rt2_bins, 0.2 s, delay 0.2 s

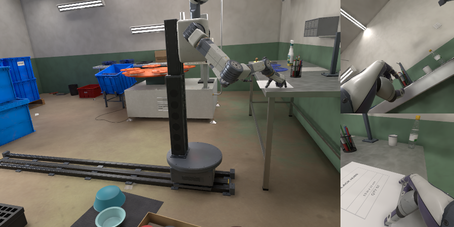R 586 9 810, 0 53 -85, 100 -1 0, 74, tips 15 -13 123, 15 107 123, 6 44 74, -10 40 67, -21 39 60. L 448 316 821, 95 2 -33, -32 0 -95, 18, tips 15 -23 125, 15 -70 125, 6 -43 74, -10 -40 66, -21 -39 60. Base. Camera 302 -1618 1146, -27 91 -30, 96 26 -7

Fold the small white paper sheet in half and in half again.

0 128 128 128 128 128 128 101 128 129 128 128 126 129 128 128 128 128 128 128 128 128 128 127 120 123 129 105 138 207 128 128 128 128 128 128 128 128 128 128 128 128 128 128 128 128 128 128
